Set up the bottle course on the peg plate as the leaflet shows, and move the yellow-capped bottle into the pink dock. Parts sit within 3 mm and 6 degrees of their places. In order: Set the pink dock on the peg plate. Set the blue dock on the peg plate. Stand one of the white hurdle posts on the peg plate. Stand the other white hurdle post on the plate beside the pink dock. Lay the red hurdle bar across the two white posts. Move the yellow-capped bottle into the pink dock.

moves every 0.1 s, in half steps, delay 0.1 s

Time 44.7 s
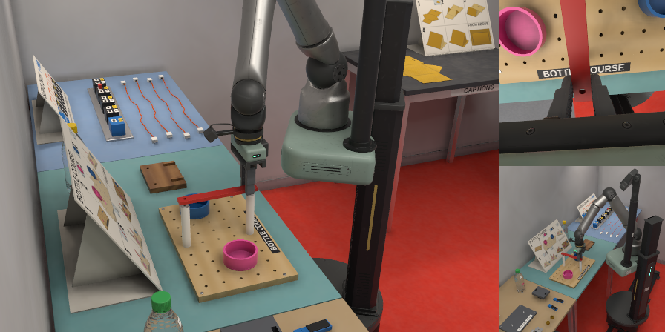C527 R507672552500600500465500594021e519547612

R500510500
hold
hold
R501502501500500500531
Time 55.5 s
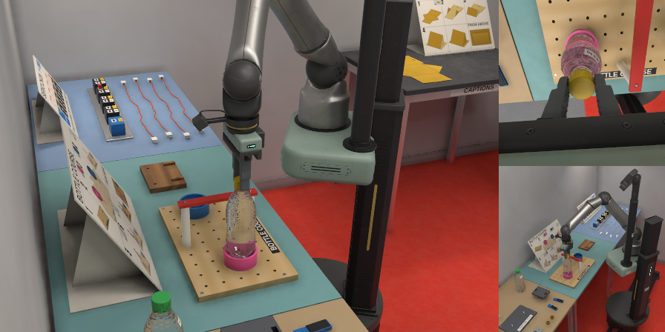C527 R503652524500600500465500594030e516553604

hold
hold
R501504501500498500536
hold
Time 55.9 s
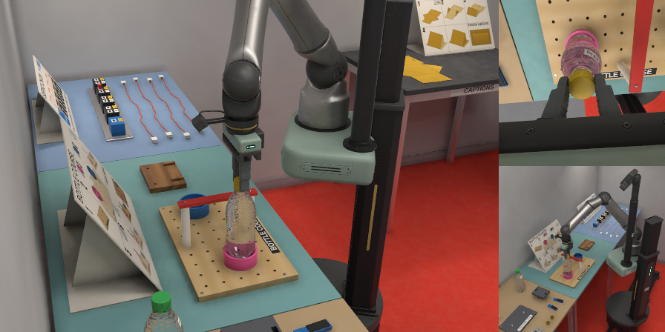C527 R503652524500600500465500594030e516553604

R500502500
hold
hold
hold
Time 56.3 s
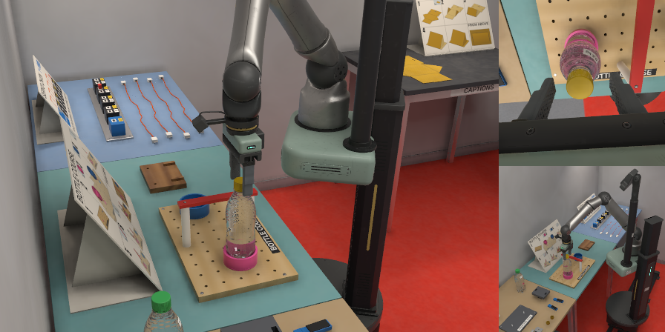C527 R503652524500600500464500593066e516553604

R500478500500500500540
R500452500500500500540
R500432500501502501532
R500426500e513482521
